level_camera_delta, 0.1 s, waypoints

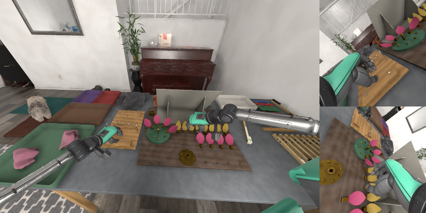R 196 453 402, 12 96 25, -87 -1 49, 19, tips 15 23 124, 16 70 126, 7 44 74, -10 41 66, -21 39 59. L -227 512 386, 14 91 40, -31 42 -85, 15, tips 15 -31 125, 21 -62 126, 4 -62 126, -12 -62 122, -28 -65 109. Base. Camera 592, 1 60 80, 100 -2 0

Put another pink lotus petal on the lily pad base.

R530500484499476500499t500500500i500500500m499500501r500500500l501500500 L500500499499500500499t500499499i500500500m500500500 B500500500
